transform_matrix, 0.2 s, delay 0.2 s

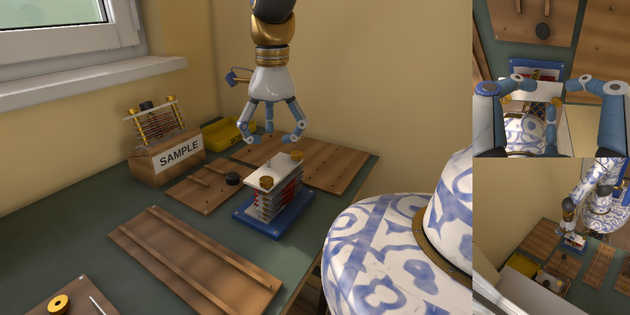R 409 -80 124, 0 0 -100, -42 -91 1, 48, tips 0 -32 132, 28 16 133, -28 16 133. Base. Camera 149 348 365, 56 -67 -49, -78 -62 -5
matrix: 0.909 -0.416 -0.004 0.409 -0.416 -0.909 -0.004 -0.080 -0.001 0.005 -1.000 0.124; gripper: 0.048; thumb: 0.000 -0.032 0.132; index: 0.028 0.016 0.133; middle: -0.028 0.016 0.133
base: 0.000 0.000 0.000

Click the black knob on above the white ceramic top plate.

matrix: 0.921 0.389 0.001 0.444 0.389 -0.921 0.000 -0.068 0.001 0.000 -1.000 0.125; index: 0.028 0.016 0.132
